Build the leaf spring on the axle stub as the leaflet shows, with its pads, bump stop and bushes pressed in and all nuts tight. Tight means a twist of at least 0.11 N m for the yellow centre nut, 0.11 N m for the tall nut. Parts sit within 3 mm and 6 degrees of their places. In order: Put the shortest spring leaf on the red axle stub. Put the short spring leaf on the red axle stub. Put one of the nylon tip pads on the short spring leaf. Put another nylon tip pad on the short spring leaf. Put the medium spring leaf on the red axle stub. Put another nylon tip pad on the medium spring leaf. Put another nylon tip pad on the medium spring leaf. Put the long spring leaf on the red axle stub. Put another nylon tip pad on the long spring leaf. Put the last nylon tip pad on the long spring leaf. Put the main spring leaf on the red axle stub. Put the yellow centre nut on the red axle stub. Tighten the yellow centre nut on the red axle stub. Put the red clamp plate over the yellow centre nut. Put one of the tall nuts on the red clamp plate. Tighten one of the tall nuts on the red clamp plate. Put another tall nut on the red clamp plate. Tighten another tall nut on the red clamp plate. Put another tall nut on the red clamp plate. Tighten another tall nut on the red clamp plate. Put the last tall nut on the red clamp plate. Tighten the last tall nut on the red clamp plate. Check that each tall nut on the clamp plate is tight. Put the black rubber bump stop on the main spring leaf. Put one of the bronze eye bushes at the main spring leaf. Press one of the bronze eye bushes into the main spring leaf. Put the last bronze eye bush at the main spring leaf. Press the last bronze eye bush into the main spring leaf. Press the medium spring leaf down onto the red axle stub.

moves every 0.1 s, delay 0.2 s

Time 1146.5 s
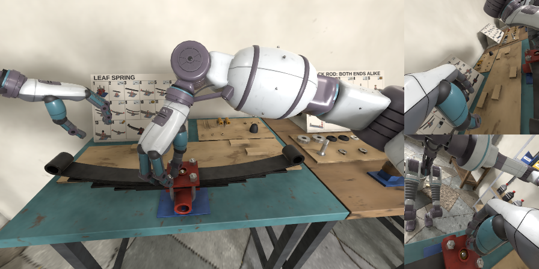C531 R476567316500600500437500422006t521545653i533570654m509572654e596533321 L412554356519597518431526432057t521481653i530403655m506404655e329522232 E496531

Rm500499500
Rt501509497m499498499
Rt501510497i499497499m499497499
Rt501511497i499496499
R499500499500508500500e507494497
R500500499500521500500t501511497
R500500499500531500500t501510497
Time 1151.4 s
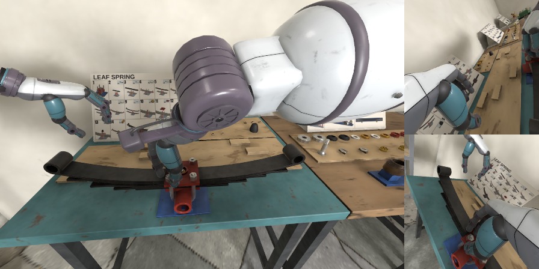C531 R476565316500600500440500580025t521535653i534581655m509580654e608500308 L412553356519597518431526432057t521481653i530403655m506404655e329521232 E496531

R501500501500463500500
R500501501499462501500
R499500501499462501500e507524502
R500500501499463501500
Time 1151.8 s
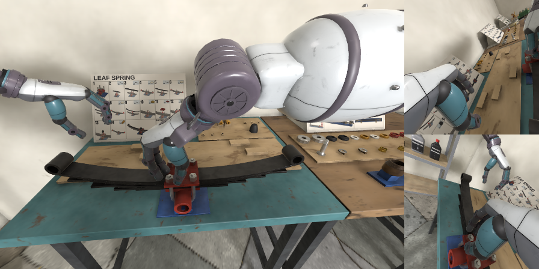C531 R476566316501600501411501546025t521535653i534581655m509580654e614507306 L412554356519597518431526432057t521481653i530403655m506404655e328522232 E496531

R500500501499473501500
hold
hold
hold
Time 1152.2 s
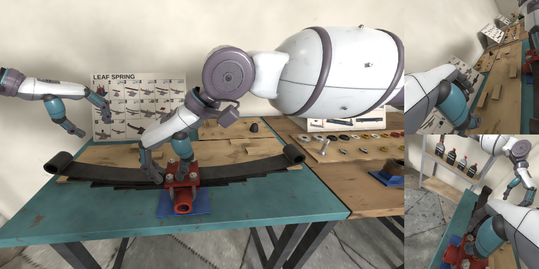C531 R476565316499600500400499503025t521535653i534581655m509580654e616516307 L412553356519597518431526432057t521481653i530403655m506404655e329521232 E496531

R500501499500484499500t500501500i500499500
R500501499500469499500t500502500e486519513
R499502501500462500500t501506499i499497499m500498499
R499502501499464500500t500501500i500499500m501500500e476520517
